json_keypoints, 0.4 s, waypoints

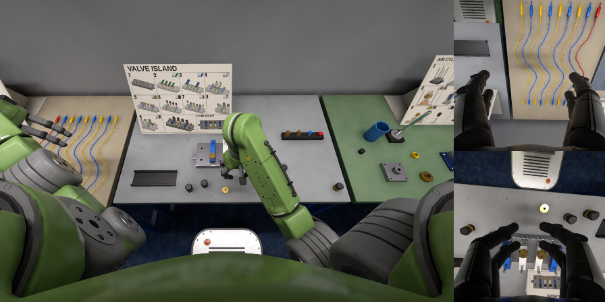R 338 -36 133, 0 0 -100, -11 99 0, 33, tips 18 -25 147, 18 24 146, -18 25 147, -18 -25 147. L 395 574 255, 0 0 -100, 0 100 0, 126, tips 18 74 147, 18 -74 147, -18 -74 147, -18 74 147. Base. Head 0 62. Camera 90 1 745, 47 0 -88, 0 -100 0
{"right": {"points": [337.7, -35.9, 253.2, 340.9, -62.2, 133.2, 335.0, -9.5, 133.2], "thumb": [18.1, -24.7, 146.5], "index": [18.4, 24.4, 146.1], "middle": [-18.4, 24.7, 146.5], "ring": [-18.4, -24.5, 146.6]}, "left": {"points": [394.9, 574.2, 375.0, 395.5, 647.5, 255.2, 395.4, 501.4, 254.9], "thumb": [18.4, 74.0, 146.6], "index": [18.4, -74.1, 146.5], "middle": [-18.4, -74.1, 146.5], "ring": [-18.4, 74.1, 146.5]}, "base": [0.0, 0.0, 0.000], "head": [0.001, 1.082]}

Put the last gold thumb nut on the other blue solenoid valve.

{"right": {"points": [340.9, -35.3, 252.3, 343.8, -61.5, 132.3, 337.9, -9.0, 132.3], "thumb": [18.0, -24.8, 146.5], "index": [18.4, 24.2, 146.1], "middle": [-18.4, 24.1, 146.4], "ring": [-18.4, -24.4, 146.6]}, "left": {"points": [398.5, 574.7, 373.5, 398.8, 648.0, 253.6, 398.7, 501.9, 253.4]}, "base": [-58.9, -19.8, 0.000], "head": [0.000, 1.081]}
